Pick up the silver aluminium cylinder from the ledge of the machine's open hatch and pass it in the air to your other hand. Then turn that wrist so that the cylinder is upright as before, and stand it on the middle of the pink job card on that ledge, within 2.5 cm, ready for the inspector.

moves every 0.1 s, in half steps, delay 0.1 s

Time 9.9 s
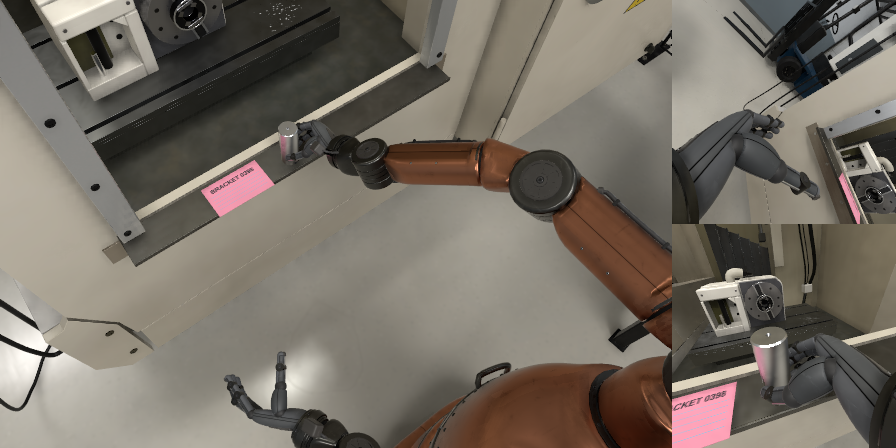C562 R480729416419559500499500600036t513514605i518561606m503564605r490557602e581672359 L471726303466495594586459530081t513510603i518411604m503411605r489410602e477679215

Rt503536487i500483494m500490497
Rt503533488r500496499
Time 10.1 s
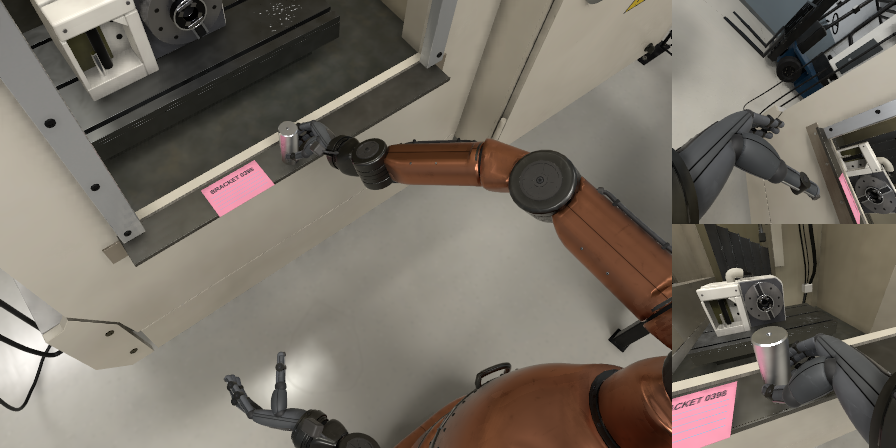C562 R480729415419559499499500600032t513518604i518562605m503563605r490559602e581672359 L471726303466495594586459530081t513510603i518411604m503411605r489410602e477679215

Rt503532488i499479494m500490498r500494498
hold
Rt503532488
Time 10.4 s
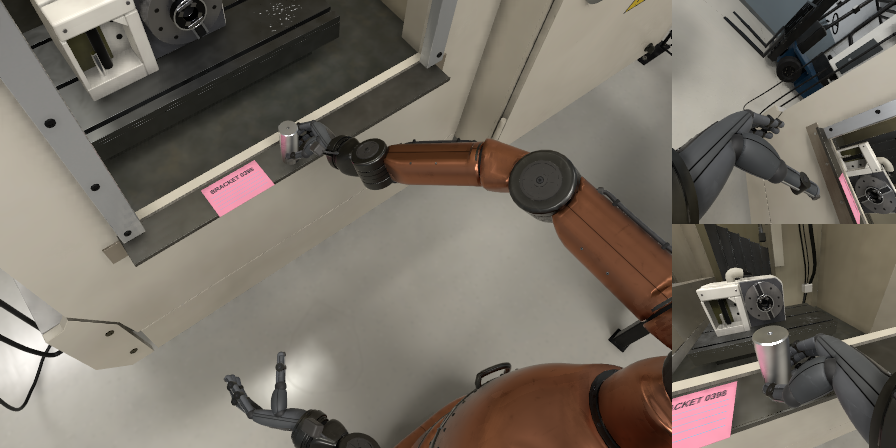C562 R480729416419559500499500600032t513518604i518562605m503562605r489558602e581672359 L471726303466495594586459530081t513510603i518411604m503411605r489410602e477679215

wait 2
R501488498 L501486516498504506500t500496501i500505501m500505500r500505500
R501474498 L500472533495510514500
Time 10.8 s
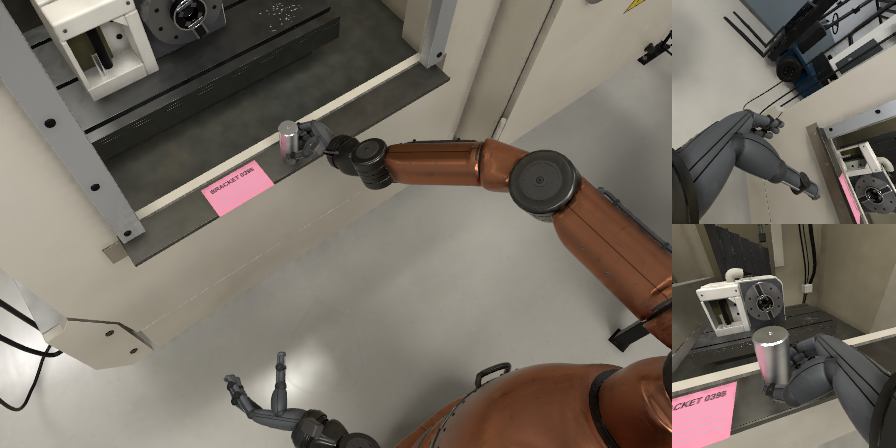C562 R480729416419559499499500600032t513518604i518561605m503562605r489557602e581671360 L471725304466495594586459529081t513510603i518411604m503411605r489410602e476678216

R502456501504498501500 L499458550490518523500i500506501m500505500r500505500
R501444498507494501500 L501450561488524529500t500495500i500504500m500505500r500505500
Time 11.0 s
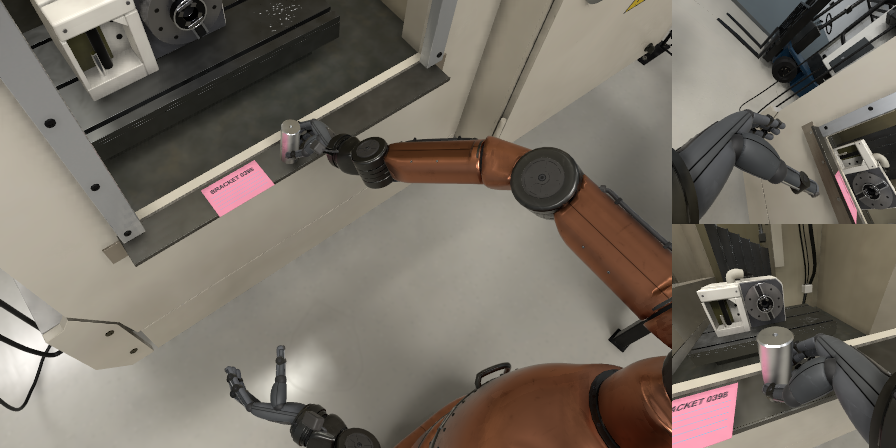C562 R480726416419559500499500600032t513518604i518562605m503562605r489557601e582668360 L471722308471496596590465526079t513507604i518416605m503415605r490414602e475674220

R501442496512488501500 L500446568486530535500t500490502i500504501m500502500
R501446493518484503500 L500446568485532539500t500497500i500501500m500502500
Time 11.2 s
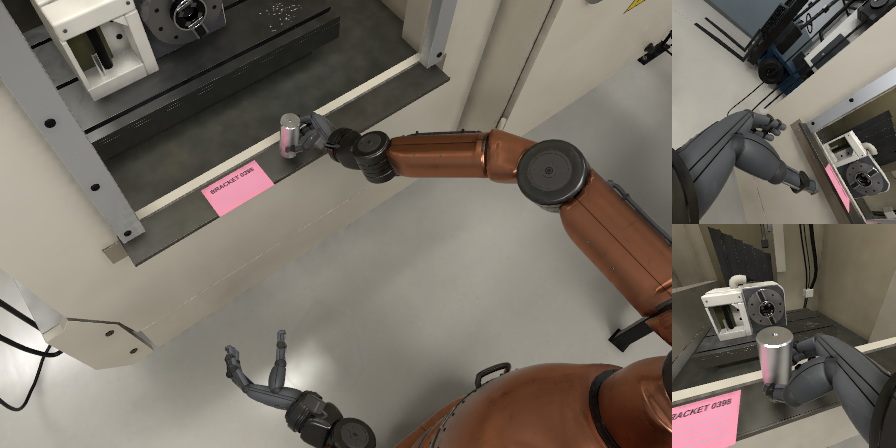C562 R480720415419559499496496600032t513518604i518561605m503562605r489557601e584664362 L472716316481498598596477518073t513504605i518419606m503418605r490417602e473668225

R502454491522482504500 L500448566484532541500t500489501i500506501m500504500
R501458488522482504500 L501450564484532541500t500503499i500499499m500501500
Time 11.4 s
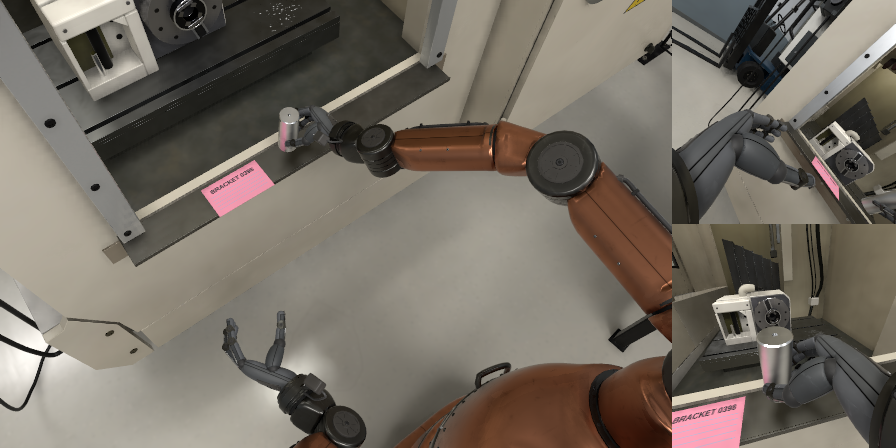C562 R480714414419558498490489599032t513518604i518561605m503562605r489557601e588663363 L472711323493502600599493507068t513500605i518420606m503418605r490419602e473661230

R500464480520482503500 L501452564484532541500t500492500i500504500m500504500
R501470473520482503500m501490497r501497500 L499454563485532539500t500505499i500497499m500499500
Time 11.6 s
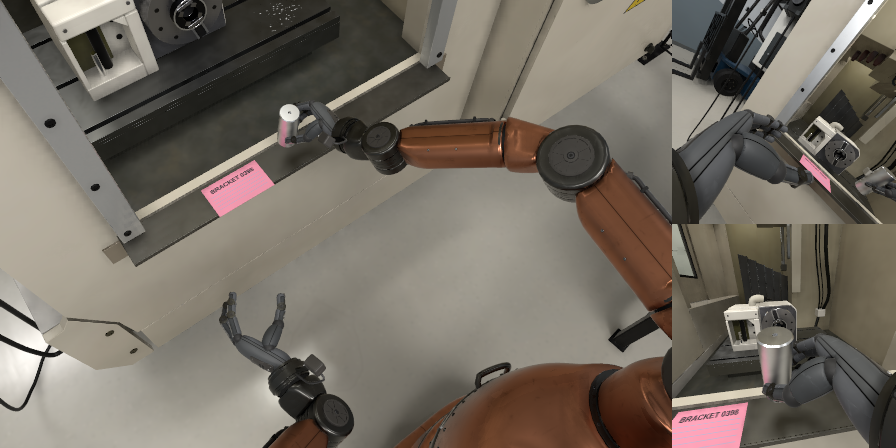C562 R480710413418557498484481597032t513518604i518561605m503562605r489557601e591663365 L472706330504508600600508495065t513498605i518422606m503420605r490419602e473653234

R501476470522482504500e535520514 L498456564485532539500
R502482468522482504500 L500458566484532541500
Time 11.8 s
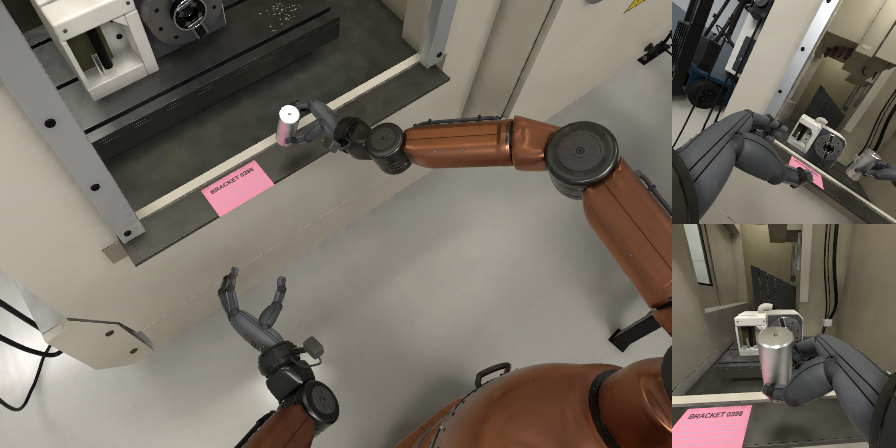C562 R480708410418557497478473594032t513518604i518561605m503562605r489557602e594665366 L472701337514515598596522483064t513497605i518422606m503421605r490419602e474647237

R501488466522482504500 L502458570484532541500
R499490462522482504500 L504456574484532541500
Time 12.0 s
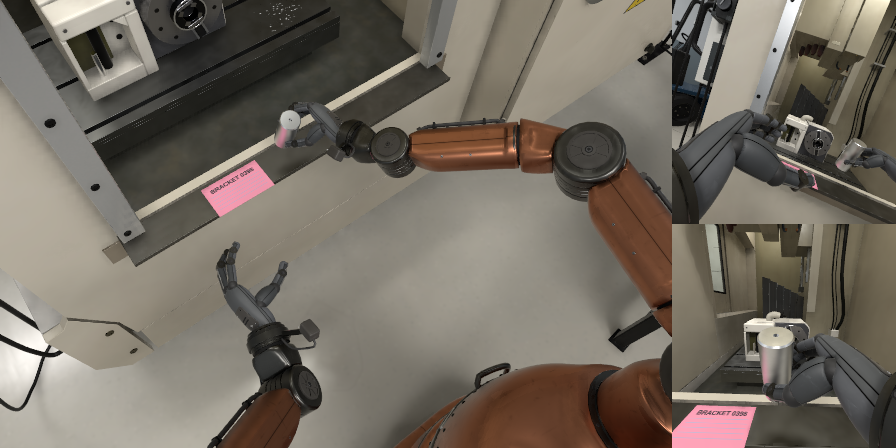C562 R480706406417556496472465589032t513518604i518561605m504562605r489557602e597667367 L472697344523524594589535470069t513501605i518420605m503419605r490419602e476642241

R496496459520482503500 L503460581485532539500t500501500
R496496459520482503500 L504464586483532538500
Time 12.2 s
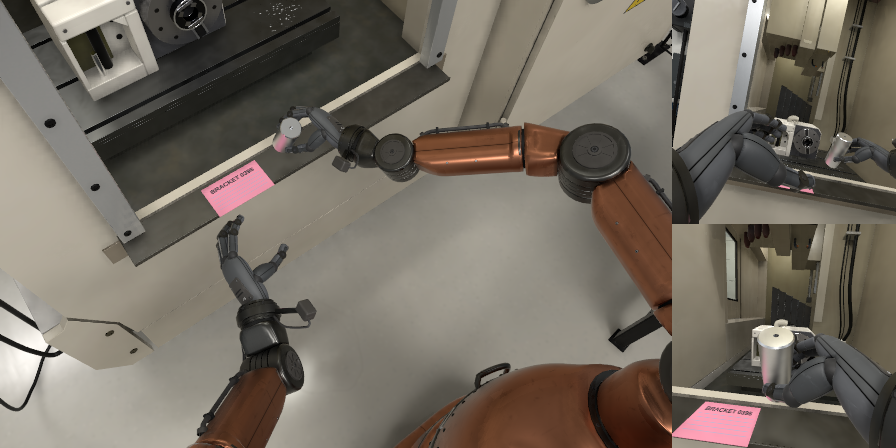C562 R480706402417555495467457584032t513518604i518561605m504562605r490557602e599670368 L473693353530533589578545457069t513501604i518420605m503419605r490419602e477638246

R495498461518484503500 L504474586486528535500
R494498465515486504500 L506484581489520527500
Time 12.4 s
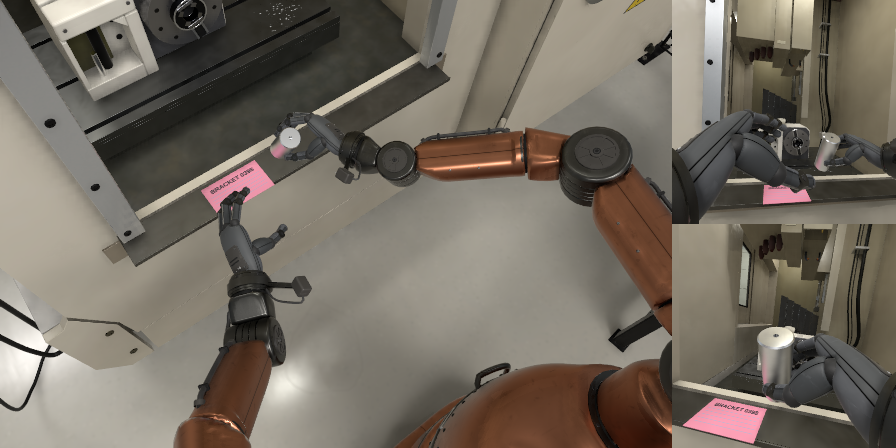C562 R479706398417555494462451578032t513518604i518561605m504562605r490557602e600673368 L473689362535543583566552445070t513502604i518420605m503419605r490419602e478637252

R491502473512490501500 L505496562495512514500
R492500481509494502500 L504502541
